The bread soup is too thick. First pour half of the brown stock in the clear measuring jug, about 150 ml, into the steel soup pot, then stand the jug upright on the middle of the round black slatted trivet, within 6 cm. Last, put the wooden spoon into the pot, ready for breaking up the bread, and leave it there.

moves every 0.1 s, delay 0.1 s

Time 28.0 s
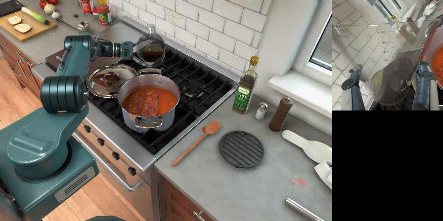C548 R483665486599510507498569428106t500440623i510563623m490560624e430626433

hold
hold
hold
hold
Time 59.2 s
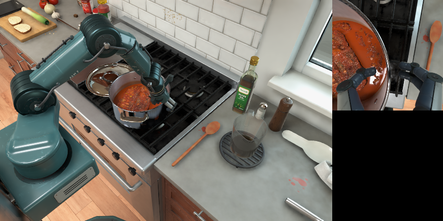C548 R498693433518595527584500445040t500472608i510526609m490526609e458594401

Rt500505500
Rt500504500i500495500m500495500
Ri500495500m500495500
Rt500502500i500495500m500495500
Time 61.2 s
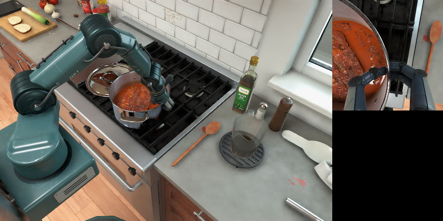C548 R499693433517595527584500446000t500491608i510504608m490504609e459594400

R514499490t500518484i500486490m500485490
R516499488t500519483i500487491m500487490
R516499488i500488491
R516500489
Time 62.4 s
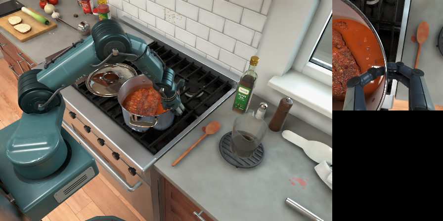C548 R509693426518595527584500445000t500491609i510503608m490503608e465595396

hold
hold
hold
hold
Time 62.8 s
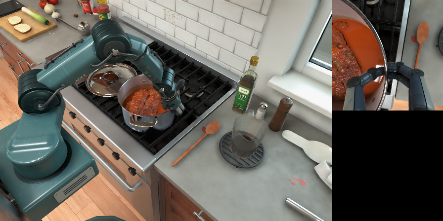C548 R509693426518595527584500445000t500491609i510503608m490503608e465595396

hold
hold
hold
hold
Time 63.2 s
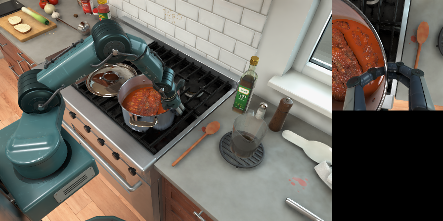C548 R509693426518595527584500445000t500491609i510503608m490503608e465595396

hold
hold
hold
Rt500519480i500488492m500488492
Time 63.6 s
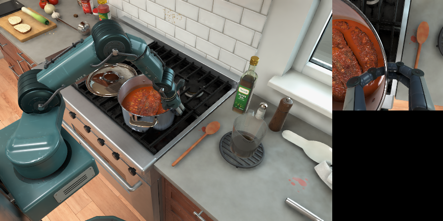C548 R509693426518595527584500445000t500491609i510503608m490503608e465595396

hold
hold
hold
hold
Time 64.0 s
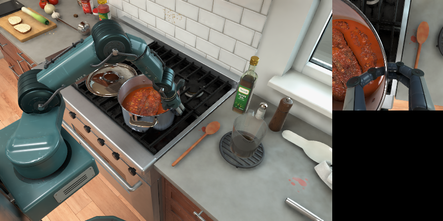C548 R509693426518595527584500445000t500491609i510503608m490503608e465595396

hold
hold
hold
hold
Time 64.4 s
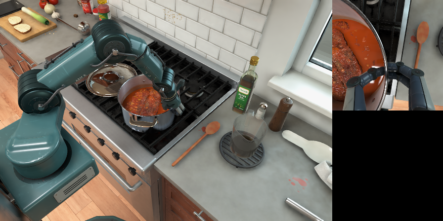C548 R509693426518595527584500445000t500491609i510503608m490503608e465595396

hold
hold
Rm500489493
hold
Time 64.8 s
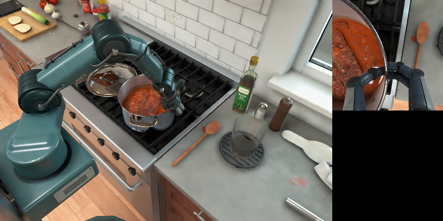C548 R509693426518595527584500445000t500491609i510503608m490503608e465595396

hold
hold
hold
hold
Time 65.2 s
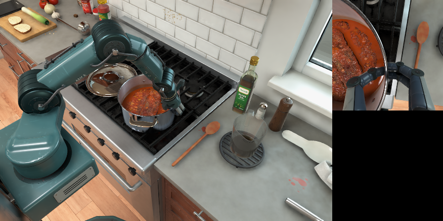C548 R509693426518595527584500445000t500491609i510503608m490503608e465595396

Rt500520479i500489493
hold
hold
hold
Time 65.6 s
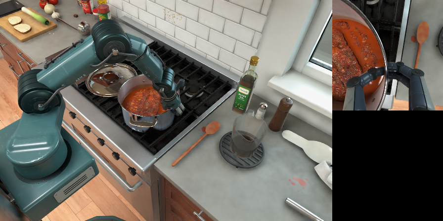C548 R509693426518595527584500445000t500491609i510503608m490503608e465595396

hold
hold
hold
hold
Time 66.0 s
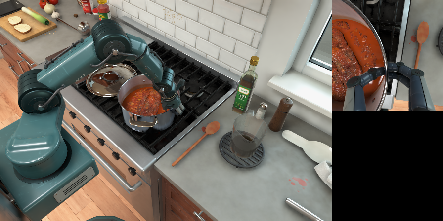C548 R509693426518595527584500445000t500491609i510503608m490503608e465595396

hold
hold
hold
Rt500520478m500489494
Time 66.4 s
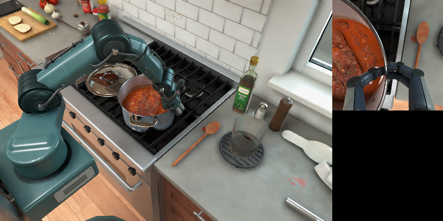C548 R509693426518595527584500445000t500491609i510503608m490503608e465595396

hold
hold
hold
hold
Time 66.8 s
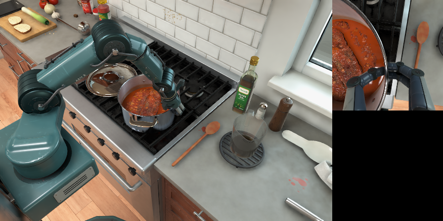C548 R509693426518595527584500445000t500491609i510503608m490503608e465595396

hold
hold
hold
hold
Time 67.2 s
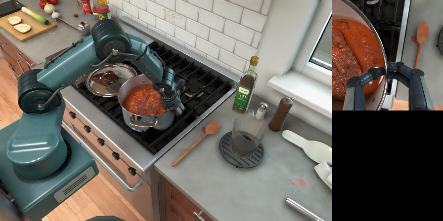C548 R509693426518595527584500445000t500491609i510503608m490503608e465595396

hold
hold
Rt500515486i500493496m500493497
Rt500504497i500498499m500498499
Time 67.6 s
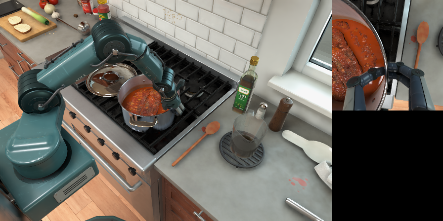C548 R509693426518595527584500445000t500491609i510503608m490503608e465595396

Rt500499500i500501500m500501500
Rt500497500i500502500m500502500
R502499497t500497500i500504500m500504500
Rt500496499i500507500m500507500
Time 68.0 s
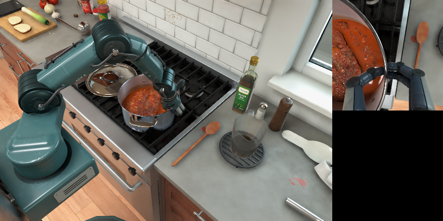C548 R509693426518595527584500445002t500488609i510504608m490504609e466595396

Rt500488500i500515501m500515501
Rt500482499i500518501m500518501
Rt500488500
Rt500496500
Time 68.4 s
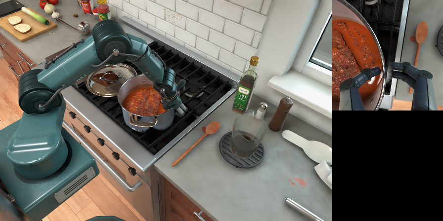C548 R509693426518595527584500445035t500472609i510521609m490521609e466595396

Rt500502501
Rt500502500
hold
hold
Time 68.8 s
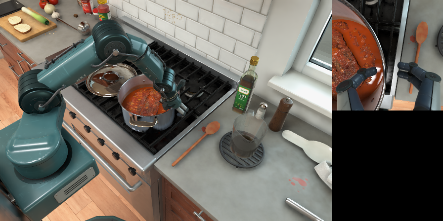C548 R509693426518595527584500445036t500474609i510524609m490524609e466595396

R500498498t500501500
R500492499
R500484498t500502499i500499499m500499499
R501474497t500503499i500497499m500497499
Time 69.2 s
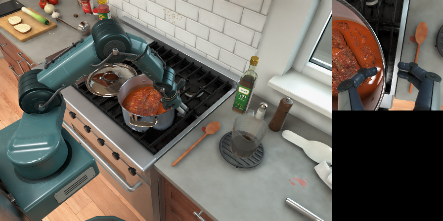C548 R509691426518595527584500445036t500474609i510524609m490524609e465592396

R504469493500501500500t500501500i500499500m500499500e490481493
R513475480500504500500t500503499i500497499m500497499
R521487468500507501500t500499500i500500501m500500501
R525500462500508501500t500500501
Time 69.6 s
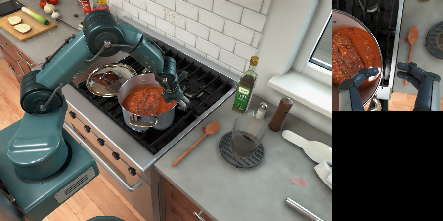C548 R513680420519595526581500442031t500477608i510522609m490522609e464586391

R525513463500508500500t500500501
R521526469500507500500
R515535476499505500500
R510541483499503500500
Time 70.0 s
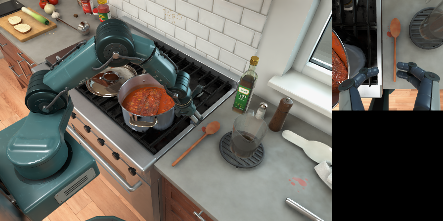C548 R524690405521595523574500433032t500477609i510523610m490523610e474594385

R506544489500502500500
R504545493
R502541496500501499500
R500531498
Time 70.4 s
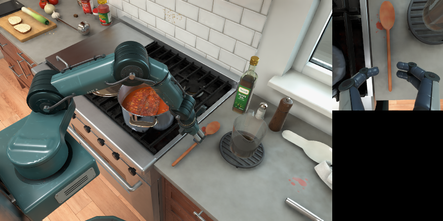C548 R526708402521595523573500431032t500477609i510523610m490523610e480609384

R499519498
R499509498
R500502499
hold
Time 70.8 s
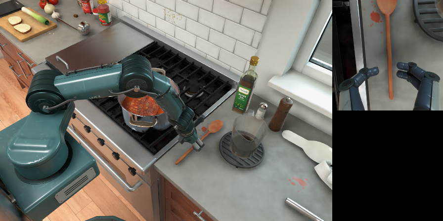C548 R526715402522595522572500431032t500477609i510523610m490523610e481614384

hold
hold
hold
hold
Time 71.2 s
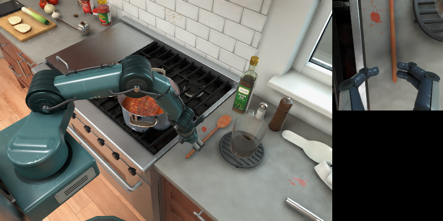C548 R526715402522595522572500431032t500477609i510523610m490523610e481614384

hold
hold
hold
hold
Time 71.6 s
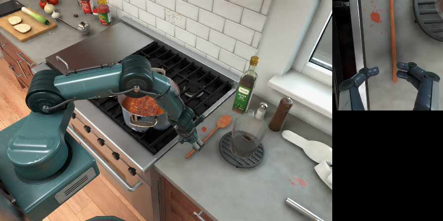C548 R526715402522595522572500431032t500477609i510523610m490523610e481614384

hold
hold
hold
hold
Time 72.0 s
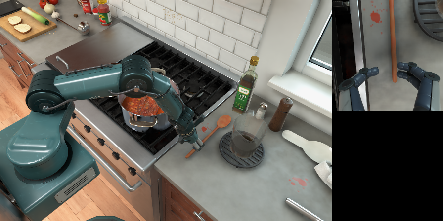C548 R526715402522595522572500431032t500477609i510523610m490523610e481614384

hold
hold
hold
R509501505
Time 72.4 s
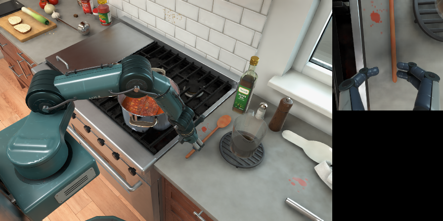C548 R526715402522595522572500431032t500477609i510523610m490523610e481614384

R519502511501500499500
R529505517e516514509
R533507520502499499500
R523513514
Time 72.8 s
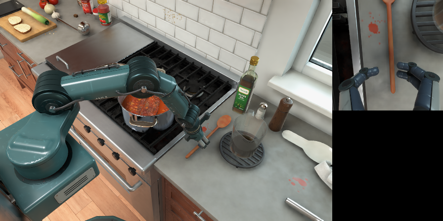C548 R535717408522595523572500431032t500477609i510523610m490523610e488620388

R510518506
R502516501
R499511499
R499506499
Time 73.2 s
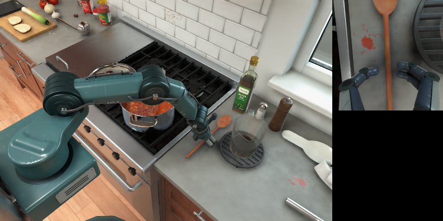C548 R540724411523594524573500432032t500477609i510523610m490523610e491627388

hold
Rm500500501
hold
Rt500504500i500495500m500497501
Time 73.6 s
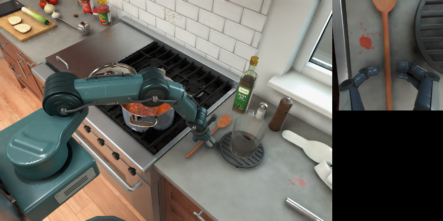C548 R540724411523594524573500431031t500477609i510523610m490522608e491627388

Rt500505500m500496501
Ri500494500
Ri500494499m500496501
Rt500502499i500494499m500496501
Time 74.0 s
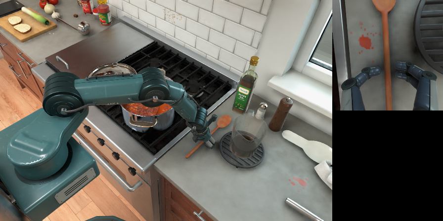C548 R540724411523594524573500431023t500481609i510517610m490519608e491627388

Rt500502499i500495499m500496501
Rt500503500i500495500m500496501
Rt500503500i500495500m500496501
Rt500504500i500495500
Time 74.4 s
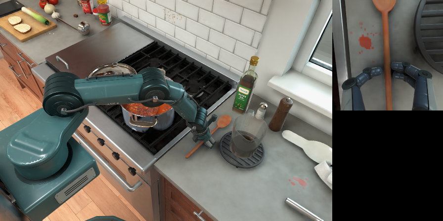C548 R540725411523594524573500431014t500484608i510511609m490514608e491627388

Rt500504500i500495500m500497501
Rt500504500i500500501m500497501
Rt500499500i500501500m500497502
Rm500496501
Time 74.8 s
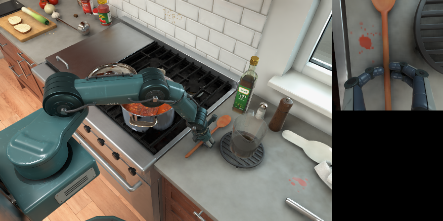C548 R540725411523594524573500431009t500487609i510509610m490511608e491627388

Rm500496501
Rt500501500i500499500m500501501
Rt500509495i500493496m500496498
Rt500516489i500488492m500491494
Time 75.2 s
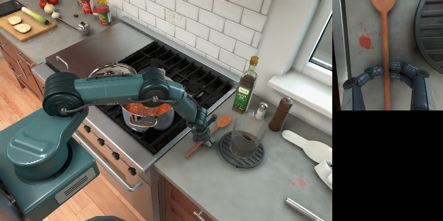C548 R540724411523594524573500431009t500486609i510509609m490509608e491627388

R499500499t500519485i500485489m500486491
R499493499t500518487m500486492
R499484499i500484490m500487493
R497471499500499500500t500514490i500487492m500490495
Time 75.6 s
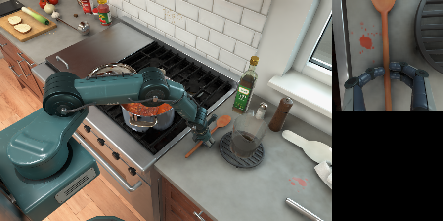C548 R540723412523594525573500432006t500488608i510509609m490508607e490624388

R495461500t500514490m500491495
R493454501499497499500m500490495
R491453501499496499500t500516488i500485490m500488493
R491462500500496500500t500518486i500484489m500487492
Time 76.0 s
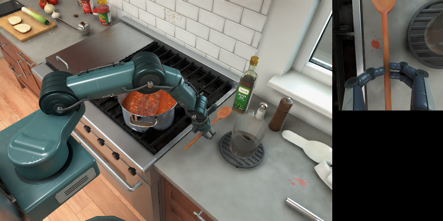C548 R538705412523594524575498434006t500488608i510509609m490509608e485608389

R493474500500497500500t500518485i500483488m500486491
R497487499
R499496499t500516488i500485490m500489493
Rt500513490i500487492m500491495
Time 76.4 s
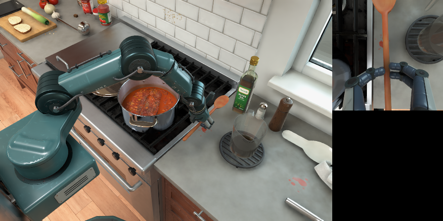C548 R535696413523594525577498436006t500488608i510509609m490508608e482602389

hold
R499498498500499500500
R495490499500498500500
R490481501499496499500
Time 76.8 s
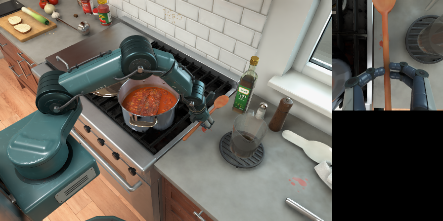C548 R535695413522594525578498437006t500488608i510509609m490508608e481600388

R483470503499492498500
R475464505498489498500
R469465506497487499500t500514490m500490495
R466470506495485499500t500516488i500485490m500488493
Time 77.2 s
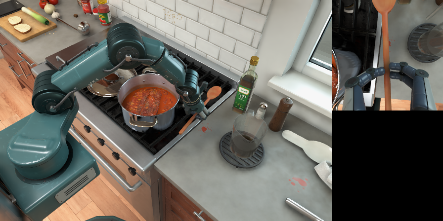C548 R524680415521594525587494450006t500488608i510509609m490508608e470588389

R466478507493484499500t500518486i500484489m500487492
R467484507491484500500t500518485i500483488m500486491
R468487507490485500500
R469489507489486500500
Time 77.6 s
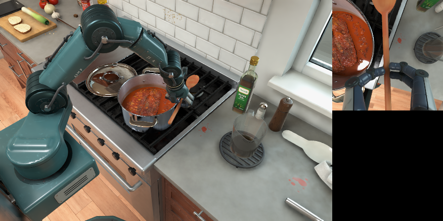C548 R511673418518596519595488471006t500488608i510509609m490508608e459580392

R468492507489486500500t500517486i500484489m500488492
R469496506490486499500t500516488i500485490m500489493
R469505506490485498500t500513491i500487492m500491495
R470516506490485498500
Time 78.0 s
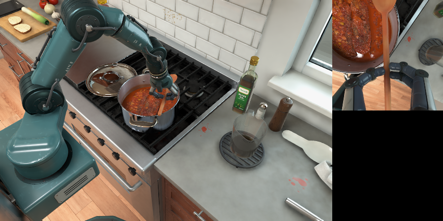C548 R495671422517598506599483497006t500488608i510509609m490508608e449577396

R473527506492488498500e488514516
R478533505493490498500
R486530502496493499500t500515489i500486491m500490494
R494523500498497499500t500516488i500485490m500489493
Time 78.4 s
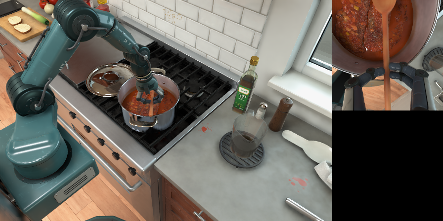C548 R486683424519598498597481514006t500488608i510509609m490508608e446584403

R498517498t500518486i500484489m500487492
R499511498t500515489i500486491m500490494
R499505499t500514491i500487492m500491495
Rt500514490
